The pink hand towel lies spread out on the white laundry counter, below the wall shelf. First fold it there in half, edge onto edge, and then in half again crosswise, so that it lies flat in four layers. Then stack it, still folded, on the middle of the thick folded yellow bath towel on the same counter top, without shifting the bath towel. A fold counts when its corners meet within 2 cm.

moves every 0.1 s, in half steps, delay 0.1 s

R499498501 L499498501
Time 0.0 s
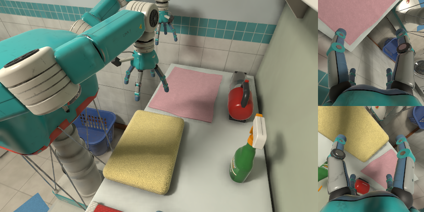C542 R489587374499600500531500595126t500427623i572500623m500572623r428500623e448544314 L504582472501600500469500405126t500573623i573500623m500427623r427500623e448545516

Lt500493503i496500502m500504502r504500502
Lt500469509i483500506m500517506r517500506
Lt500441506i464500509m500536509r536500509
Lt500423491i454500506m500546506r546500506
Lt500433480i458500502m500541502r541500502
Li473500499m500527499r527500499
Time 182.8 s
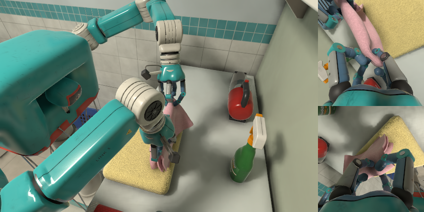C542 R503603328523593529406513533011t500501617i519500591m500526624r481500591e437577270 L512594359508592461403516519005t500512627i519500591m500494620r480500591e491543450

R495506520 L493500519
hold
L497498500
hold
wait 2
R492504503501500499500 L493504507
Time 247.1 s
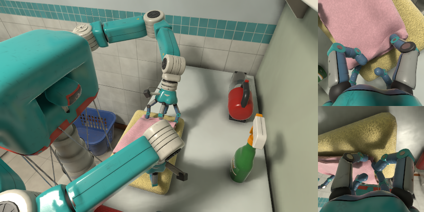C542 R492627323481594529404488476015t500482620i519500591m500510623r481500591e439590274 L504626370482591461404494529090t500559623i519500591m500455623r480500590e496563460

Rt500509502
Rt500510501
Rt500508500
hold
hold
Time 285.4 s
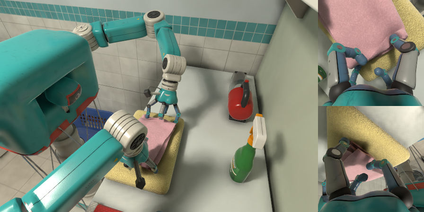C542 R483623325500596529412486545126t500434623i494500612m500579621r481500591e429586262 L504625370481590462405493529090t500559623i519500591m500455623r480500590e496563460

R502484486
R501484490
R500490497
hold
Rt500504500i498500498m500498501
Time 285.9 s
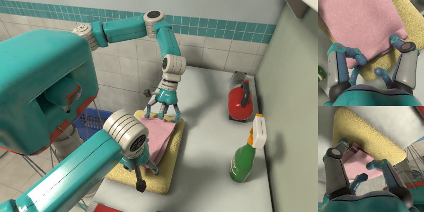C542 R483620322500596529412486545126t500434623i494500612m500579621r481500591e429584261 L504625370481590462405493529090t500559623i519500591m500455623r480500590e496563460

Rt500522502i492500491m500496501
Rt500527502i490500490m500485506
Rt500521502i491500490m500485505
Rt500517501i494500491m500485505
Rt500516500m500485503
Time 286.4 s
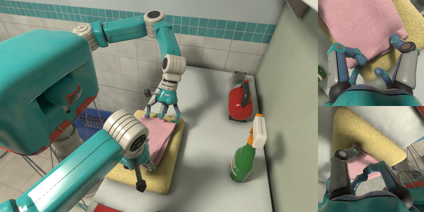C542 R483620322500596529412486545093t500460626i485500602m500566625r481500591e429584261 L504625370481590462405493529090t500559623i519500591m500455623r480500590e496563460

Rt500516499i497500494m500485503
Rt500516498i497500493m500485502
Rt500515498m500487501
Rt500510498m500491500
Ri496500493m500494499
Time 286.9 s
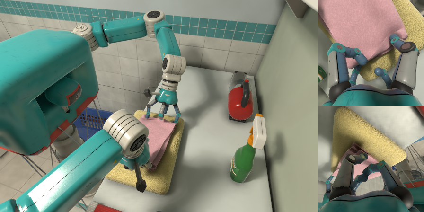C542 R483620322500596529412486545053t500481624i485500600m500547629r481500589e429584261 L504625370481590462405493529090t500559623i519500591m500455623r480500590e496563460

Ri496500493m500495499
Rm500495499
Ri496500493m500495499
R504494501500498500500m500496498
R513490504497494500500m500496498
R519488507496492502500m500496498
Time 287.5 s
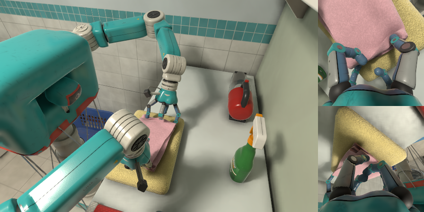C542 R484620322499596529411486544036t500487623i485500600m500536626r481500589e429584262 L504625370481590462405493529090t500559623i519500591m500455623r480500590e496563460

R521488506496492502500t500501500m500496498
R521492506496490502500t500502499m500496498
R521496506496490502500m500496498
R521500506496492502500t500502498m500498499
R520502505494492500500t500502498
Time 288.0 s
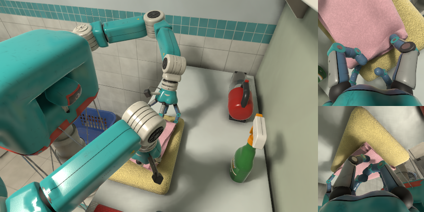C542 R490618324496597525408486537030t500488622i485500600m500531624r481500589e435582268 L504625370481590462405493529090t500559623i519500591m500455623r480500590e496563460

R519504507494492500500t500502498
R519506507496492502500i496500493
R513504504499494501500
hold
hold
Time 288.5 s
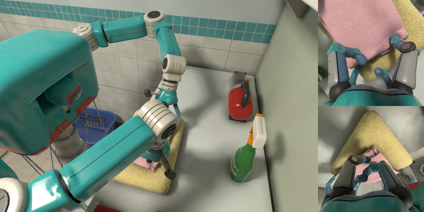C542 R495620325492597521406486531026t500490620i485500599m500530623r481500589e440581274 L504625370481590462405493529090t500559623i519500591m500455623r480500590e496563460

R487498502497506497500
R476500505494512497500
R472502507494514497500
R472502507496516496500
R476508505497514497500
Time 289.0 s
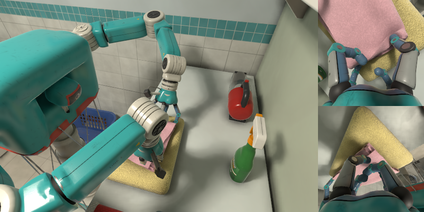C542 R491621326496598518409489539026t500491620i485500599m500530623r481500589e438581271 L504625370481590462405493529090t500559623i519500591m500455623r480500590e496563460

R482514505496510499500
R489518503497506500500
R494516503
R497510500
hold
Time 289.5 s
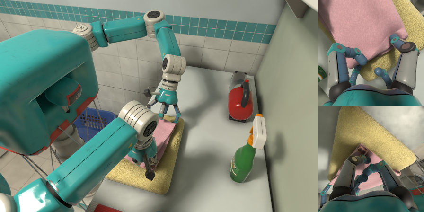C542 R488625327498599516411491545026t500491620i485500599m500530623r481500589e436584269 L504625370481590462405493529090t500559623i519500591m500455623r480500590e496563460

R503500500
R504500498
R506500500
R508498500
R510498498
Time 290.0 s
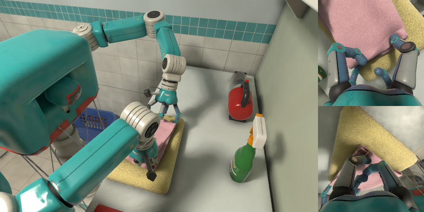C542 R488625326498599516411491545025t500492619i485500599m500531623r481500589e436584269 L504625370482590462405493529090t500559623i519500591m500455623r480500590e496563460

R507500498
R507500498
R508498500
R507498498
R504498498
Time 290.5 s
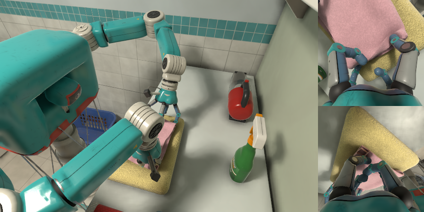C542 R491625326498599516411491545026t500492619i485500599m500531623r481500589e437584271 L504625370482590462405493529090t500559623i519500591m500455623r480500590e496563460

hold
hold
hold
R500496500506500508500
R500496500512500519500
R500496500512500525500
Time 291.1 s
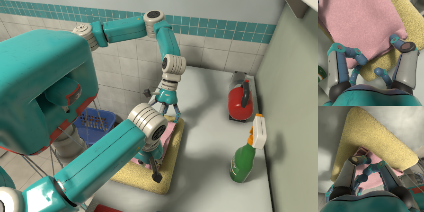C542 R491625326495598518412488545026t500492619i485500599m500531623r481500589e438584271 L504625370482590462405493529090t500559623i519500591m500455623r480500590e496563460

R500494500511500524500
R497494500509500514500
R497496500
R501498499500500500500
R506498500
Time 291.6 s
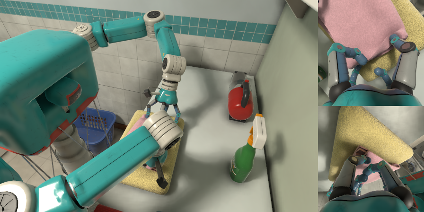C542 R491624326480594527415470543026t500491620i485500599m500530623r481500589e440585275 L504625370481590462405493529090t500559623i519500591m500455623r480500590e496563460

R506498500
R504498498
R504498498
R506498500
R506498500
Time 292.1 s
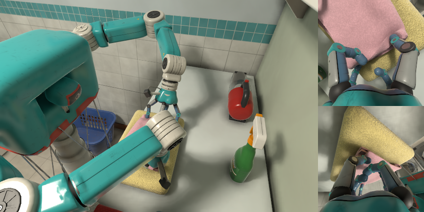C542 R493624326480594526415470543026t500491619i485500599m500530623r481500589e441584276 L504625370482590462405493529090t500559623i519500591m500455623r480500590e496563460

R504498498
hold
hold
hold
R501496501
R503496503499500501500
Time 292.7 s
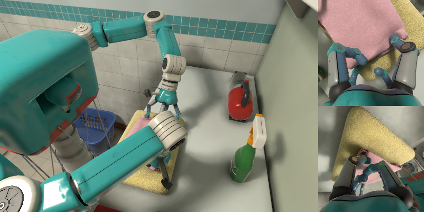C542 R494624325480594526415470543025t500492619i485500599m500530623r481500589e441584277 L504625370481590462405493529090t500559623i519500591m500455623r480500590e496563460

R506496503
R506496503
R506496503
R504496504
R503496503
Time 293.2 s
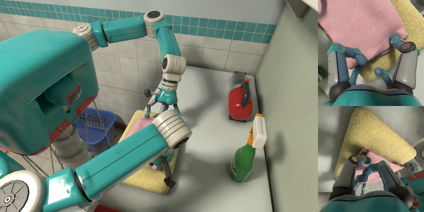C542 R496624326479594526415470543025t500492619i485500599m500530623r481500589e443584279 L504625370481590462405493529090t500559623i519500591m500455623r480500590e496563460

R501498501
hold
hold
R500494500
R500490500
R500486500
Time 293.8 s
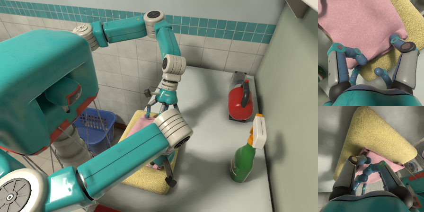C542 R496624326479594526415470543026t500491619i485500599m500530623r481500589e443583279 L504625370481590462405493529090t500559623i519500591m500455623r480500590e496563460

R497482500
R496478499
R491476497e498482493
R487474496
R484476493
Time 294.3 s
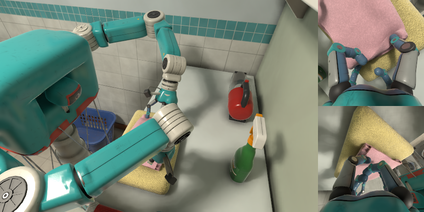C542 R496620326479594526415470543026t500491620i485500599m500530623r481500589e443580279 L504625370481590462405493529090t500559623i519500591m500455623r480500590e496563460

R490486496
R496494499
hold
L499496501
L500494503
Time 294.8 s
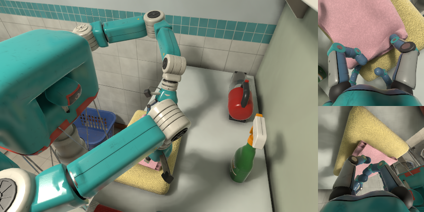C542 R494616325479594526415470543026t500491620i485500599m500530623r481500589e442579277 L504625370481590462405493529090t500559623i519500591m500455623r480500590e496563460

L500492506
L502490510
L505490513
L508490518
R499498501 L508488521
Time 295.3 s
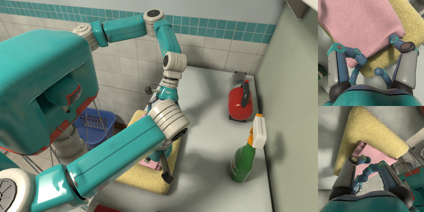C542 R494616325479594526415470543026t500491620i485500599m500530623r481500589e442579277 L505624372482590462405493529089t500558623i519500591m500455623r480500590e495562461

L506482522
L505478521
L501472517
L499476510
hold
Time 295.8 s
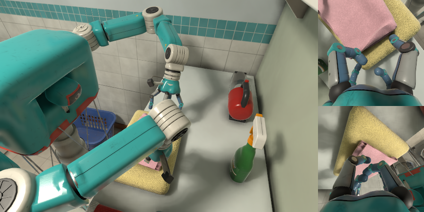C542 R494617325479594526415470543026t500491620i485500599m500530623r481500589e442579277 L507619378482590461405493529089t500558623i519500591m500455623r480500590e494561466

L499496501
hold
L497496500
L493482499
L489468498
L490474499
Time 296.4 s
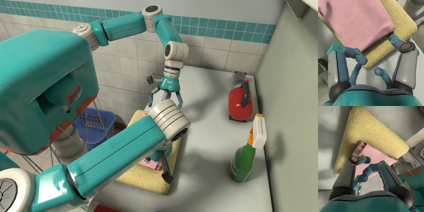C542 R494617325479594526415470543026t500491620i485500599m500530623r481500589e442579277 L506617378482590462405493529089t500558623i519500591m500455623r480500590e494559467

hold
hold
hold
Rm500512501
Rm500514502
Rm500514501
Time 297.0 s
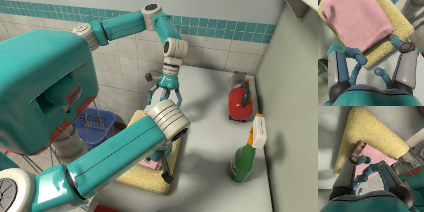C542 R494617325479594526415470543028t500491620i485500599m500532624r481500589e442579277 L505614377482590462405493529089t500558623i519500591m500455623r480500590e493558467

Rm500515500
Rm500515499
Rm500514499
Rm500511499
Rm500508499
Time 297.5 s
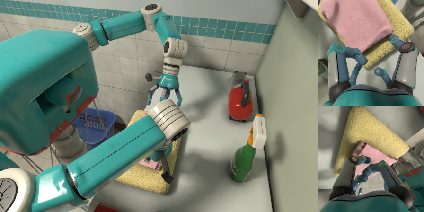C542 R494617325479594526415470543052t500491620i485500599m500556624r481500589e442579277 L505614378482590462405493529089t500558623i519500591m500455623r480500590e493558467

Rm500507499
Rm500506500
hold
Rm500504500
R500498500m500504499 L497496497501500501500
R511504500 L491494483506506503500
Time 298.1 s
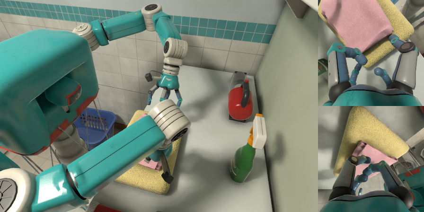C542 R494617325479594526415470543062t500491620i485500599m500566624r481500589e442579277 L505614377482590462405493529089t500558623i519500591m500455623r480500590e493558467

R521512501 L485492466513512504500
R526520502m500501500 L480494457517516505500
R523522502 L479496453519518507500
R514522502 L479500455520518505500
R504518501 L480506457520518505500
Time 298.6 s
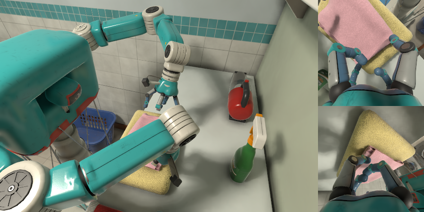C542 R499621325479594526415469543066t500491620i485500599m500569623r481500589e445580282 L501613369474593475409485538089t500558623i519500591m500455623r480500590e495558452

R499510501 L483516462
L486526471
L491526483500500500500
L494520489
L497510492
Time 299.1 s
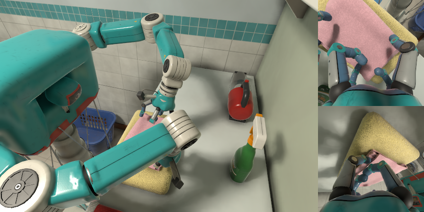C542 R500624326479594526415470543065t500491620i485500599m500569623r481500589e445582282 L498619360470594486413478544089t500558623i519500591m500455623r480500590e495561437

hold
hold
R497500500 L497498500
R497504500 L497502500
R497506500 L499504501e499494499
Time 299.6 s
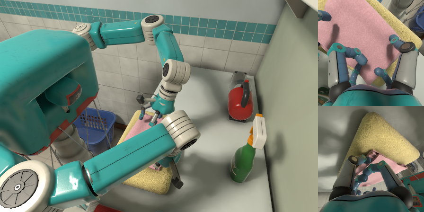C542 R500625325479594526415470543065t500491620i485500599m500569623r481500589e445582282 L497621359470594486413479544089t500558623i519500591m500455623r480500590e495562436

R497506500 L499504501e499494499
R497504500 L497502500e500502500
R500502500 L497502500
R500500500 L499502501
hold
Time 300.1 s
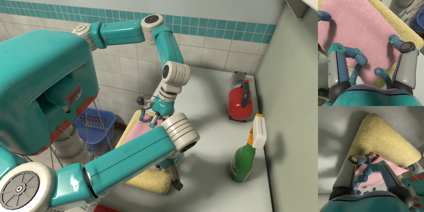C542 R500626325479594526415470543065t500492619i485500599m500569623r481500589e445583282 L497622359470594486413479544089t500558623i519500591m500455623r480500590e495562436

L500500503
L500498506
L503498508
L503498508
L503498508
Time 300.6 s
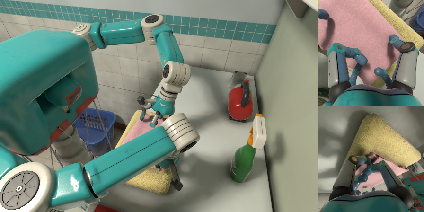C542 R500626325479594526415470543065t500492619i485500599m500569623r481500589e445583282 L498622360470594486413479544089t500558623i519500591m500456623r480500590e495562437

L503498508
L504498507
L503498506
hold
hold
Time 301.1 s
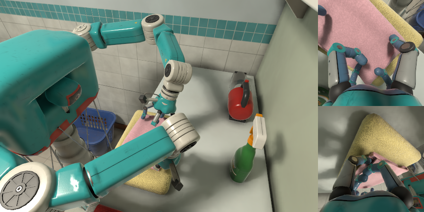C542 R500626325479594526415470543065t500492619i485500599m500569623r481500589e445583282 L499622362470594486413479544088t500558623i519500591m500456623r480500590e496562438

hold
L501498501
hold
L504498501
L504498501
L504498501
L504498501
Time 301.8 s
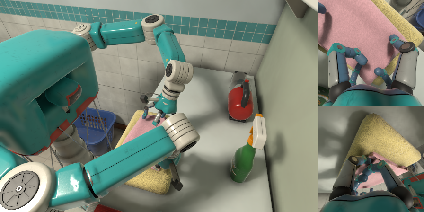C542 R500626325479594526415470543065t500492619i485500599m500569623r481500589e445583282 L500622362470594486413479544088t500558623i519500591m500457623r480500590e496562438

L501494501
L499490501
L499484501
L499480501
R499496501 L499474504
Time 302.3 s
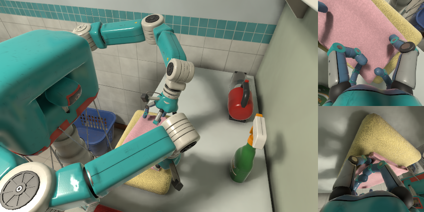C542 R500626325479594526415470543065t500492619i485500599m500569623r481500589e445583282 L501621362470594486413479544088t500558623i519500591m500457623r480500590e495561438

R500490500 L499468510
R501486499 L498462520
R504486498 L497460527
R504484498 L495464531
R504480498 L497470533
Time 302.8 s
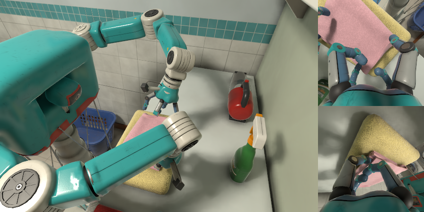C542 R501624325479594526415470543065t500491620i485500599m500569623r481500589e445582283 L501613366470594486413479544089t500558623i519500591m500456623r480500590e495557443

R500474497 L497478527
R494470497 L498486517
R487470496 L497492509
R486476498
hold
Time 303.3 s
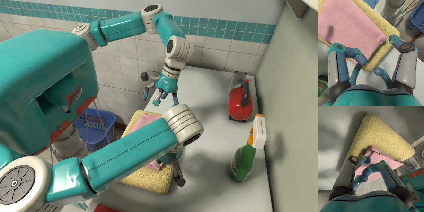C542 R500618324479594526415470543065t500491620i485500599m500569623r481500589e445579282 L500608372470594486413479544089t500558623i519500591m500456623r480500590e495555449

hold
R497494500
R494490500
hold
hold
